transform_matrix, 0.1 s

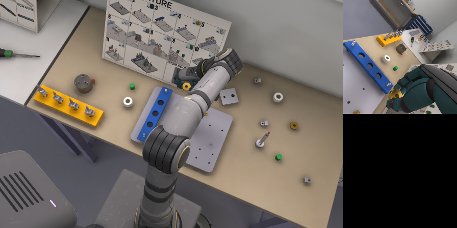R 474 106 143, 0 -1 -100, -11 99 -1, 19, tips 14 24 106, 17 56 106, 4 56 105. Base. Camera 9 -63 1126, 34 16 -93, 44 -90 1
matrix: -0.993 -0.114 0.002 0.474 -0.114 0.993 -0.006 0.106 -0.001 -0.006 -1.000 0.143; gripper: 0.019; thumb: 0.014 0.024 0.106; index: 0.017 0.056 0.106; middle: 0.004 0.056 0.105
base: 0.000 0.000 0.000

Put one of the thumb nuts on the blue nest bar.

matrix: -0.961 -0.276 0.003 0.469 -0.276 0.961 -0.006 0.156 -0.001 -0.007 -1.000 0.125; gripper: 0.005; thumb: 0.015 0.045 0.100; index: 0.017 0.044 0.103; middle: 0.004 0.046 0.102
